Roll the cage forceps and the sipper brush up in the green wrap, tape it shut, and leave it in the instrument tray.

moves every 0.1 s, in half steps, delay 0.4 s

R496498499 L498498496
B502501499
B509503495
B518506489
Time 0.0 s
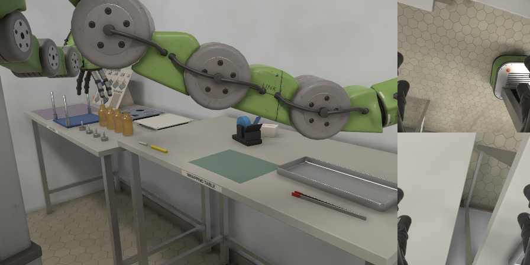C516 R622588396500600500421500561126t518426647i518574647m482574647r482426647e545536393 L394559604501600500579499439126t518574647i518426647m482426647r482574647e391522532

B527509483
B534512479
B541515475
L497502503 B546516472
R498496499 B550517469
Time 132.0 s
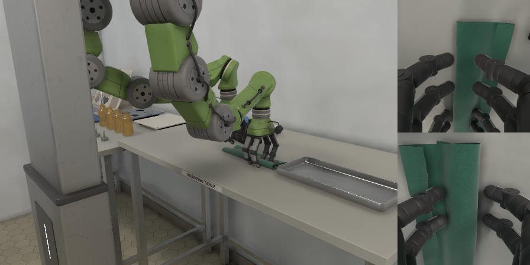C516 R549611532500600500419500442043t518471647i518530647m482530646r482471646e505560470 L527598560508600506580490560021t518518647i518482647m482482647r482518646e451548528

hold
Rt500503500i500497500m500498500r500501500
R500500497t500505500i500495500m500495500r500504500
Rt500505500i500495500
R498500499t500505500i500495500m500495500r500504500
Rt500505500i500495500m500495500r500504500
Rt500505500i500495500m500495500r500504500
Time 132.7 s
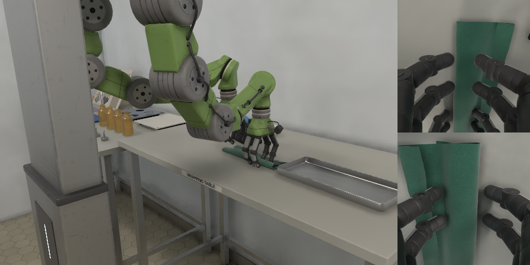C516 R548611532500600500419500442043t518470647i518529647m482529646r482471646e505560470 L527598560508600506580490560021t518518647i518482647m482482647r482518646e451548528

Rt500505500i500495500m500495500r500504500
Rt500505500i500495500m500495500r500504500
Rt500505500i500495500m500495500r500504500
Rt500505500i500494500m500495500r500504501
Rt500506500i500494500m500495500r500504501
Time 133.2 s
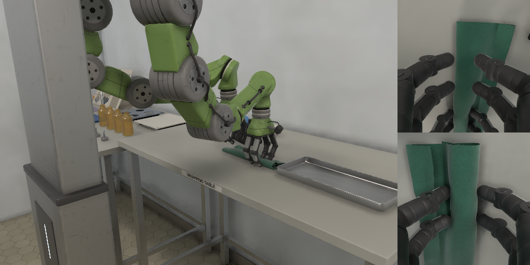C516 R549611532500600500419500442027t518479647i518522647m482522646r482477646e505560470 L527598560508600506580490560021t518518647i518482647m482482647r482518646e451548528

Rt500506499i500493499m500494500r500505500
Rt500502499i500495499r500506500
Ri500497499m500492499r500507499
Rt500505498i500494498m500494498r500505498
Rt500510497i500487495m500488495r500511496
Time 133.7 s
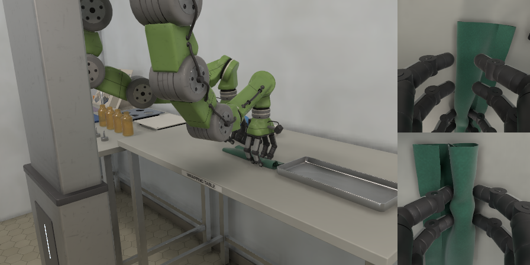C516 R549611532500600500419500442018t518484648i518518648m482517647r482481647e505560470 L527598560508600506580490560021t518518647i518482647m482482647r482518646e451548529

Rt500514495i500481492m500481492r500517493
Rt500515494i500479491m500479491r500520492
Rr500518493
hold
hold
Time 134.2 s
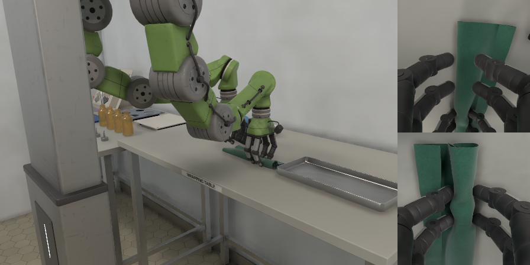C516 R549611532500600500419500442016t518485647i518516648m482516648r482482647e505560470 L527598560508600506580490560021t518518647i518482647m482482647r482518646e451548529

hold
R497502498
hold
hold
hold
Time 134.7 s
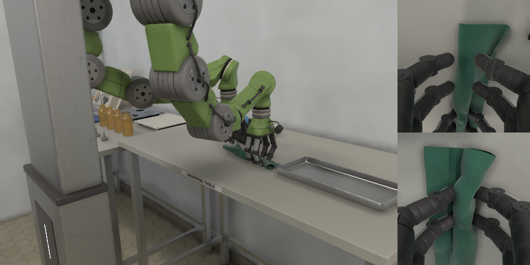C516 R549611532500600500419500442012t518486647i518515647m482515647r482483646e505560470 L527598560508600506580490560021t518518647i518482647m482482647r482518646e451548528

Rt500512495i500483493m500483493r500517494
R498498499t500504498i500492496m500492496r500508497
R498496499t500491499i500507499m500507499r500495499
R498494499t500485500i500514500m500514500r500488500
R497490498t500485500i500515500m500515500r500487500
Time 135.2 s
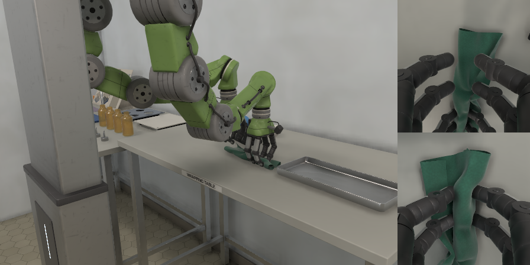C516 R549611532500600500419500442012t519486647i518515647m482514647r482483646e505560470 L527598560508600506580490560021t518518647i518482647m482482647r482518646e451548528

R497486498t500491500
R498480499t500497500i500505500m500504500r500496500
R501476498i500501500
R501482498r500501500
R498492499
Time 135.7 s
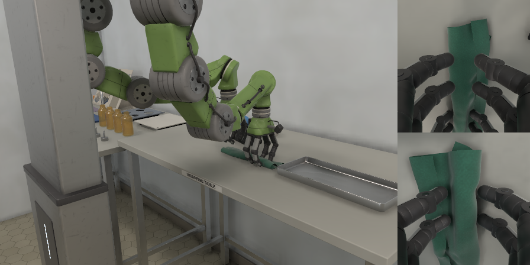C516 R548610532500600500419500442037t519473646i518526647m482526647r482474646e505560470 L528598560508600506580490560021t518518647i518482647m482482647r482518646e451548528

hold
hold
R508502499t500502500i500497500m500497500r500502500
R517504501t500505500i500495500m500494500r500505500
R522506502500498500500
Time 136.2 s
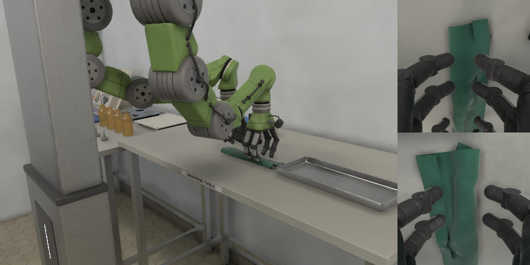C516 R549606532500600500419500442044t519470646i518530646m482530647r482470646e505559470 L527598560508600506580490560021t518518647i518482647m482482647r482518646e451548528

R520506503t500505500i500495500m500494500r500504500
R519506502500496500500t500505500i500495500m500494500r500504500
R517504501i500495500m500494500r500504500
R520504500501498498500t500504500i500495500m500494500r500504500
R518504499501498498500t500504500i500495500m500494499r500504500
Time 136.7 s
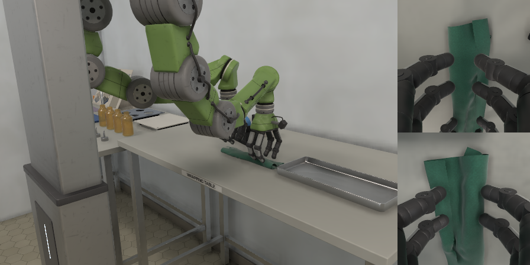C516 R552607533500600500419500441035t519475646i518526646m482525647r482474646e507558471 L527598560508600506580490560021t518518647i518482647m482482647r482518646e451548528

R511504499t500504500i500495500m500495500r500504500
R503502500t500504500i500495500m500495500r500504500
Rt500504500i500495500m500495500r500504500
Rt500505500i500495500m500495500r500504500
Rt500505500i500495500m500495500r500505500
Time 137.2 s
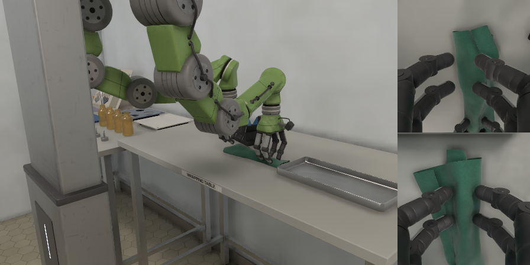C516 R557609533500600500421500439021t519481646i518519646m482517646r482480646e510557473 L527598560508600506580490560021t518518647i518482647m482482647r482518646e451548528

Rt500506500m500498499r500505500
R498502499t500502499r500505500
R498504499t500504498i500496499m500493498r500503499
R498498499t500509496i500489495m500486495r500509496
Rt500513495i500483493m500480493r500514494
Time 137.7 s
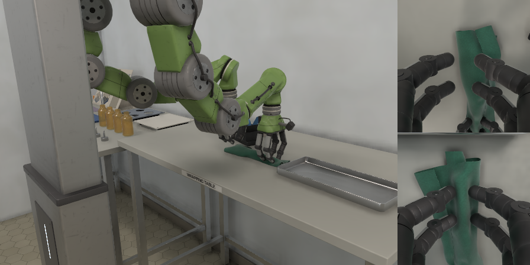C516 R557609533500600500421500439012t519485647i518513647m482515648r482485647e510557473 L527598560508600506580490560021t518518647i518482647m482482647r482518646e451548528

Rt500515494i500483492m500479491r500516493
hold
hold
Rm500486493
Rt500507497i500489495m500489495r500509496
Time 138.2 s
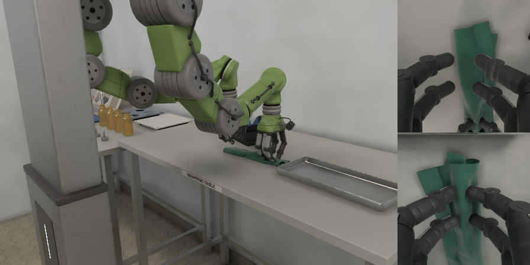C516 R557608533500600500421500439004t519488646i518508645m482512647r482489646e510557473 L527598560508600506580490560021t518518647i518482647m482482647r482518646e451548528

Rt500496499i500499500m500499500r500497500
Rt500494500i500499500m500499500
Rt500495500m500500499
Rt500493501i500501500m500501500r500497499
Rt500492501i500501500r500497499
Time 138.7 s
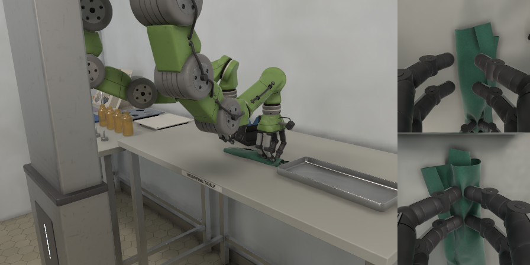C516 R557608533500600500421501439001t519491645i518508645m482508646r482491645e510557473 L527598560508600506580490560021t518518647i518482647m482482647r482518646e451548528

Rt500491501r500496500
Rt500491501r500495501
Rt500491501r500495501
Rt500491501r500495501
Rt500491500r500495501
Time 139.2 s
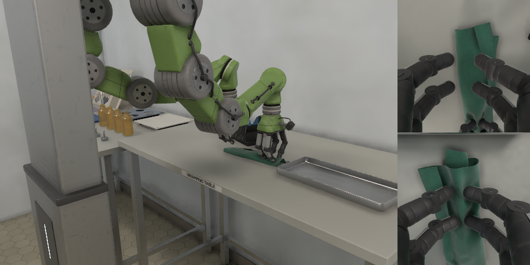C516 R557609533500600500421500439011t519480646i518508645m482508645r482486644e510557473 L527598560508600506580490560021t518518647i518482647m482482647r482518646e451548529

Rt500492500r500495501
Rt500492499r500495500
Rt500493499r500495500
Rr500495500
Rt500498500r500495500
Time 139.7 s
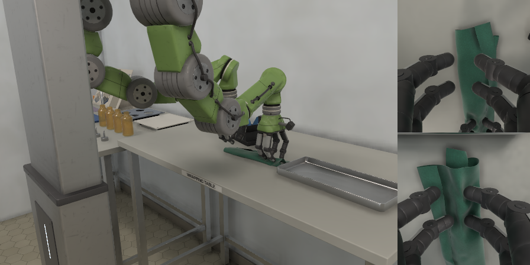C516 R557609533500600500421500439026t519466647i518508645m482508645r482479645e510557473 L527598560508600506580490560021t518518647i518482647m482482647r482518646e451548528

R498498499t500506501i500513502m500504502r500503502
R500490497t500512501r500503501
R500484497t500512501i500511501
R498480499t500512500r500504500
R498478499t500501499i500496499m500497499r500503499
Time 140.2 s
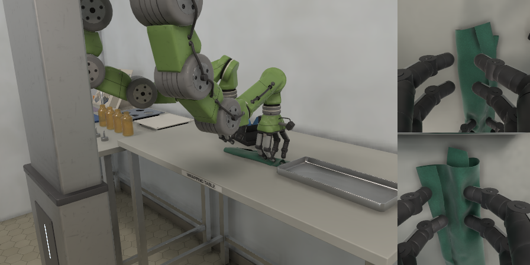C516 R557609533500600500421500439034t519458646i518508645m482508645r482472645e510557473 L527598560508600506580490560021t518518647i518482647m482482647r482518646e451548528

R502478501t500503499i500488498m500490497r500509498
R503478502t500505500i500502500m500510500r500501500
R505476504t500504501
R505476504t500504500
R506476505t500502500
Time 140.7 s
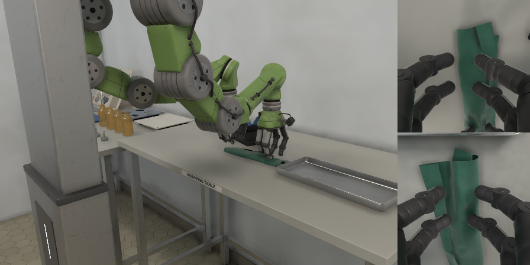C516 R557605533500600500420500439030t519472646i518518646m482510646r482478646e510556473 L528598560508600506580490560021t518518647i518482647m482482647r482518646e451548528

R503480505i500501500
R503486502
hold
hold
hold
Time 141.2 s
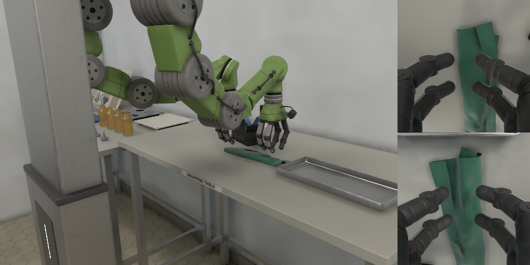C516 R559599534500600500421500439027t519478647i518521647m482520647r482479646e512554475 L528598560508600506580490560021t518518647i518482647m482482647r482518646e451548528

R503504502498494503500t500502499i500497499m500497499r500502499 L515502504494492508500t500502500i500498500m500498500r500502500
R508508506494490508500t500505499i500492498m500492498r500507498 L531506509488484516500
R511512509493488509500t500501500i500498500m500497500r500502500 L540508514485482519500t500501500i500499500
R511512509494490508500t500504499i500495499m500494498r500506499 L537512511486484517500
R506512505495492506500t500498501i500503501m500504501r500497501 L528512507490488513500
R502510504497492508500i500503501 L519510502493490509500
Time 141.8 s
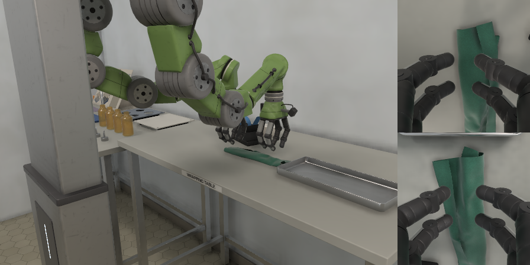C516 R560599535499600499422498437024t519480646i518520646m482519646r482480646e514551478 L529599560504600503578495563022t518519647i518481647m482481647r482519646e458545531

R499512502498494506500 L510512500495494506500
R500514500498496503500 L509512502496496505500
R500518500498498503500 L507516501498496503500
R502518501498498503500 L506516499
L501512498
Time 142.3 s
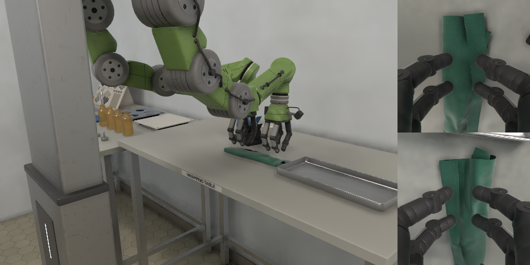C516 R562602537492599494428490432021t519481646i518518646m482518646r482482646e518548481 L537602562491599494570511571024t518520647i518480647m482480647r482520647e470540537

L500504497500500500500
hold
hold
hold
L497498500
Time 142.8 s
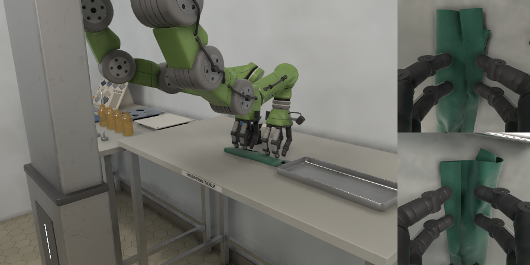C516 R562606538489599491430486430023t519480647i518519647m482519646r482480646e520547484 L539606562488599491567514572023t518520647i518480647m482480647r482520647e474539538

R498500499
R498502499 L498500499
R497502498 L498502499
R497502498 L497504498
R497502498
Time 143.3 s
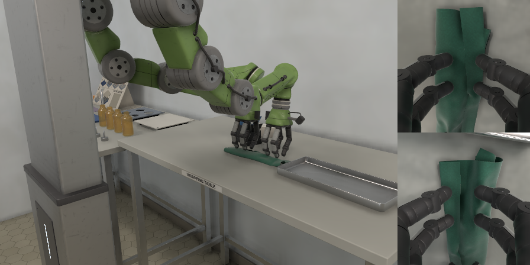C516 R562606537489599491430486430023t519480647i518519647m482519646r482480646e520547483 L538606562488599491567514572023t518520647i518480647m482480647r482520647e474539539

R498502499 L497502498
R498502499 L498502499
R497502498 L498504499
R497502498
R497502498 L497502498
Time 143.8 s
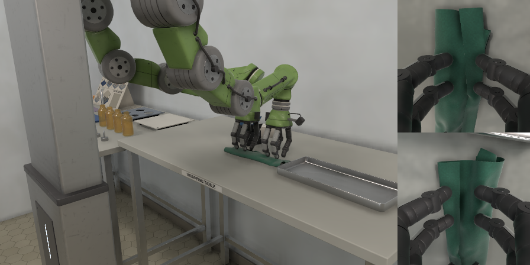C516 R562607537489599491429486431023t519480647i518519647m482519646r482480646e519547483 L538607562488599491567515572023t518520647i518480647m482480647r482520647e474539538

R497502498
R497502498
Ri500502501
hold
hold
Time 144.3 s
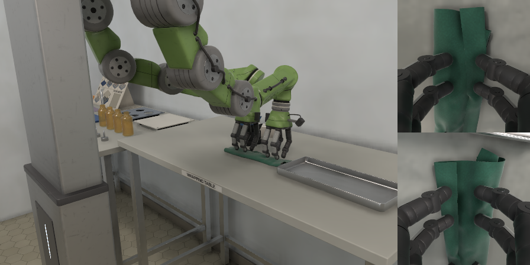C516 R562608537489599491429486430023t519480647i518519646m482519646r482480646e519547483 L538608562488599491567514572023t518520647i518480647m482480647r482520647e474540538

R498502499 L497500500
R500504500501500498500i500503501 L497502500
R500504500 L498504499
R500504500 L500504500
R502504501503500500500 L500506500
R502504501504500498500i500501501 L500506500
R502504501
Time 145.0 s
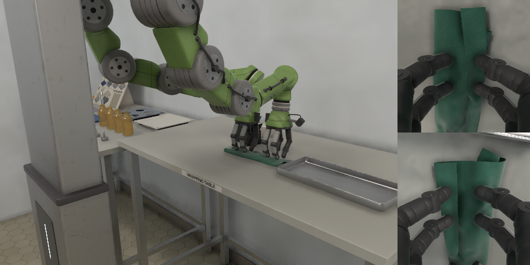C516 R562608538490599491429487430024t519480647i518520646m482520646r482480646e519547484 L538609562488599491567514572023t518520647i518480647m482480647r482520647e474540539

R502504501501500498500i500500501
R502504501501500498500 L500504500
Ri500499501 Lm500499500
R500504500 Li500501500
L497502500
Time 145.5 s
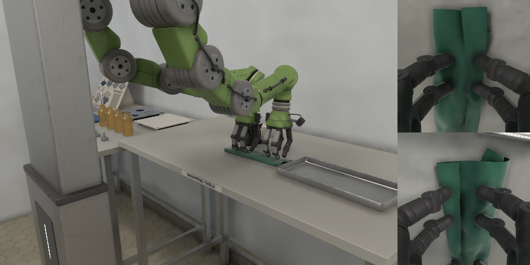C516 R563608538491599493429488430025t519480647i518521647m482520647r482480646e520547484 L539609562488599491567514572024t518520647i518480647m482481647r482520647e475540539

hold
Rm500501501
L497500498
hold
Ri500500499 L497502498i500501500
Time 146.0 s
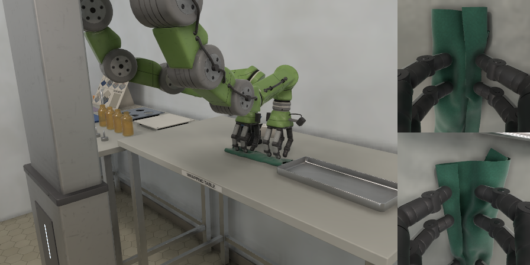C516 R564608539491599493429489430024t519480647i518520647m482519646r482480646e520547484 L539609563488599491567515572024t518520647i518480646m482480646r482520647e475539539

R497500498m500501501
hold
R498502499
Rm500501501
Li500501501
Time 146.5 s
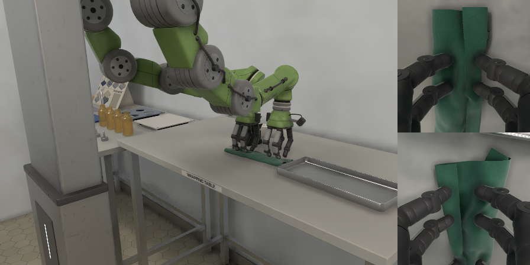C516 R564608539491599494429489430024t519480647i518520647m482519646r482480646e520547484 L539609563488599491567514572024t518520647i518480646m482480646r482520647e475540539

hold
R500496497501500498500
R500490497501500496500
R507490491503500492500
R518494484506500492500m500499499
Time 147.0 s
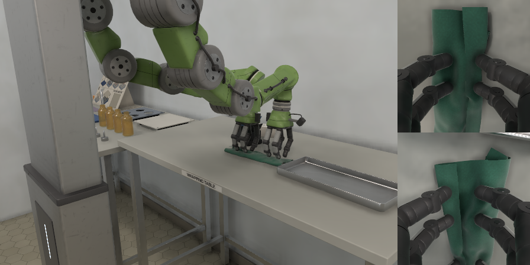C516 R564608539491599494429489430024t519480647i518520646m482520647r482480646e520547484 L539609562488599491567515572023t518520647i518480646m482480646r482520647e475540539

R527496475506500492500
R528498474506500492500
R523502477505502494500 Li500500499
R513506487504500495500 Li500499500
R505510494 Li500499500
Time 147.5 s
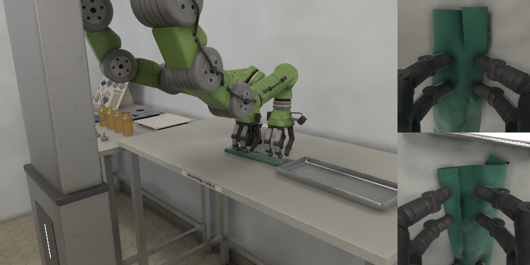C516 R566606537495600496429494430024t519480647i518520646m482521647r482480646e519549481 L539609563488599491567515572023t518520647i518480647m482480646r482520647e475539539

R500516497501500498500
R500516497 Li500500501
hold
hold
hold
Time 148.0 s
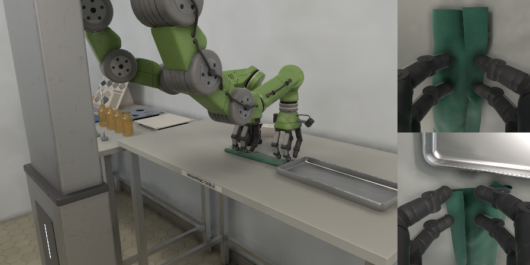C516 R571608533499600500429500430024t519480647i518520646m482520647r482480646e518551477 L539609562488599491567515572024t518520647i518480646m482480646r482520647e475540539

hold
R498500499
R498502499
R498504499
Li500501500
R497504500
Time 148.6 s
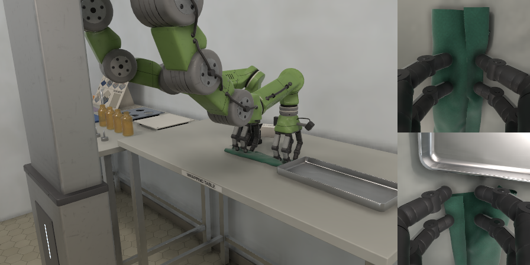C516 R571610533500600500429500430024t519480647i518520646m482520647r482480646e518552477 L539609562488599491567515572024t518520647i518480647m482480646r482520647e475539539

hold
R497504498
hold
R498504499
R498498499 L498498499
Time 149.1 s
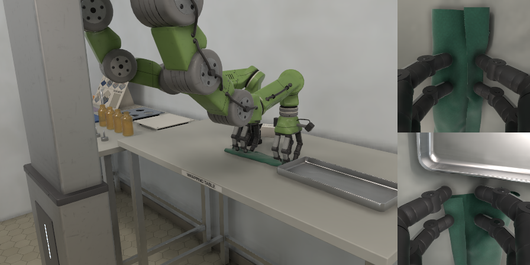C516 R571611533500600500429500430024t519480647i518520646m482520646r482480646e518552477 L539609562488599491567515572024t518520647i518480647m482480646r482520647e475539539

Rr500500501
hold
hold
hold
hold
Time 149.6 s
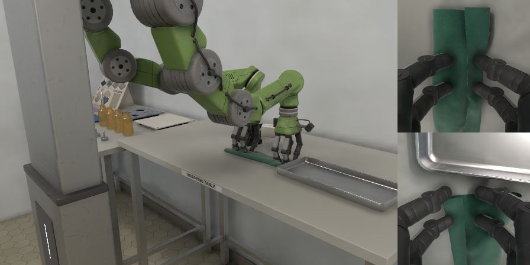C516 R571611533500600500429500430024t519480647i518520646m482520646r482480646e518552477 L539609562488599491567515572023t518520647i518480647m482480646r482520647e475539539

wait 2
Rr500499500 L498502499499500502500i500499500
L497506498498500503500
L496506499498500503500
L496506499498500503500i500499501
hold
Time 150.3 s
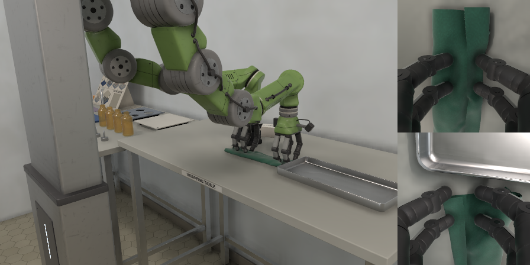C516 R571611533500600500429500430024t519480647i518520646m482520646r482480647e518552477 L539609562488599491567514572023t518520647i518481647m482480646r482520647e475540539

hold
L496504499
L496502499
hold
hold
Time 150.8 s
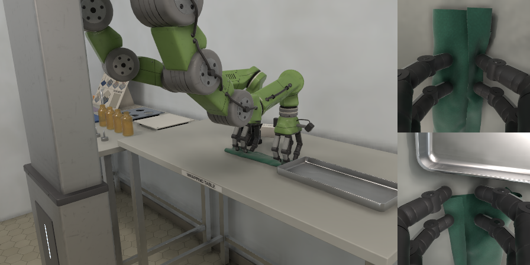C516 R571611533500600500429500430024t519480647i518520646m482520646r482480647e518552477 L539609562486598489567518572023t518520647i518480646m482480646r482520647e477538540

Li500499501
Rt500505500i500496500m500496500r500504500 L498504499t500496500i500504501m500504500r500496500
R498502499m500495500r500505500 L497506498t500495500r500495500
Rt500505500i500495500r500505500 Lt500495500i500505500m500505500
Rt500505500i500495500m500495500r500505500 L496508499t500495500i500506500m500505500r500495500
Rt500505500i500495500m500495500r500505500 L497506500t500494500i500506500m500505500r500495500
Rt500505500i500495500m500496500r500505500 Lt500494500m500506500r500495500
Rt500505500i500495500m500495500r500504500 L497504500t500494499i500505500m500501499r500495500
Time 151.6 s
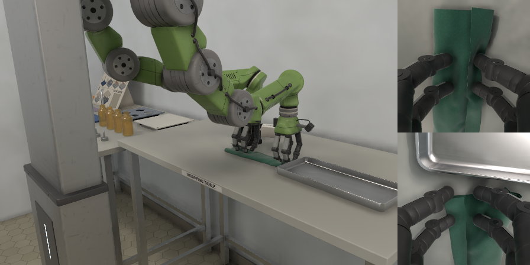C516 R571611533500600500429500430018t519484647i518517646m482517647r482483647e518552477 L539609562485598489567518572020t518517647i518481647m482482647r482517647e477538540

Rt500505500i500495500m500496500r500504500 Lt500498499i500505500r500495500
Rt500505500i500495500m500496500r500504500 Li500505500m500501499r500495500
R497502498t500505500i500495500m500496500r500504500 Li500503500r500495500
Rt500506500i500495500m500495500r500504500 Li500500499m500501500r500494500
R497504498i500494499r500505500 Lt500497499i500505498m500504499r500496498
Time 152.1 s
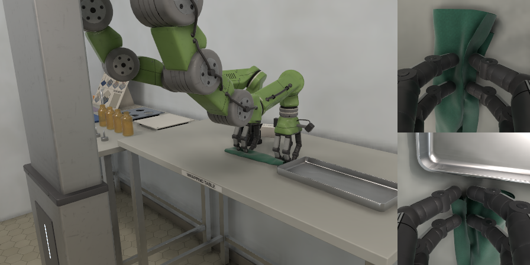C516 R571611533500600500429500430002t519492647i518510647m482509646r482490646e518552477 L539609562485598489567518572007t518511647i518488647m482482647r482510647e477538540

R497504498498500499500i500493499m500493500r500506500 Lt500492497i500511496m500510497r500490495
Rm500497499r500507499
R497506498500500500500t500509496i500489495m500490495r500510495 L497504500i500510496
Rt500515492i500480489m500481490r500519490 Lt500493497i500511495m500510497r500491496
Rt500521489i500472484m500472485r500526485 Lt500492497i500512495m500510496
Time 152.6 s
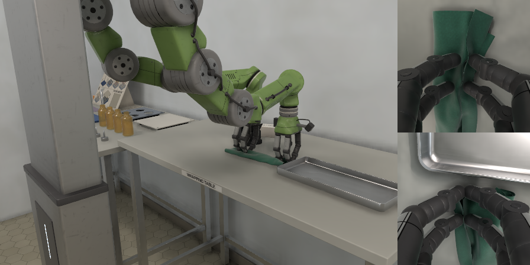C516 R571611533500600501429501430000t519495648i518508648m482507648r482492648e518552477 L539609562486598489567518572005t518511647i518490646m482482647r482507647e477538540

Rt500520489m500473485r500527485 Li500513494m500512495r500490495
Lt500491496i500514493m500513495r500490495
Lt501490496i500516493m500514495r500489495
Lt501489495i500517492m500516494r500488495
Lt501488494i500518491m500517493r500487494
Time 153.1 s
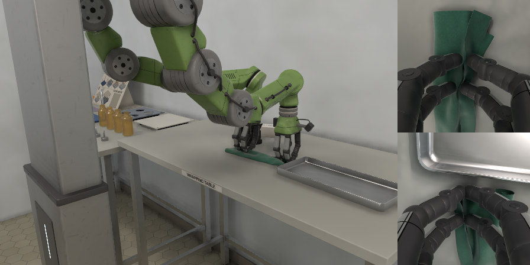C516 R571611533500600501429501430000t519497648i518507648m482507648r482493648e518552477 L539609562486598489567518572003t518510647i518491647m482484646r482504645e477538540

Lt500487494i500520490m500519492r500487494
Lt500486493i500521489m500521491r500486493
Lt500485493i500522489m500523490r500487493
Lt501483492i500523488m500526489r500487493
Lt501482492i500523487m500527488r500487492
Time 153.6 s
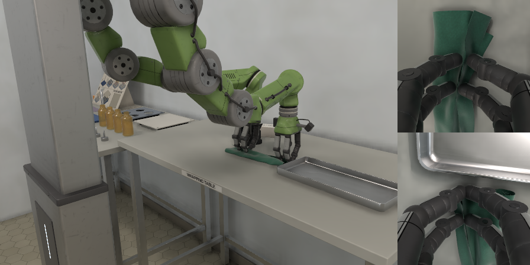C516 R571611533500600501429501430000t519497648i518507648m482507648r482493648e518552477 L539609562486598489567518572003t518510647i518491647m482483647r482500643e477538540

hold
hold
hold
hold
hold
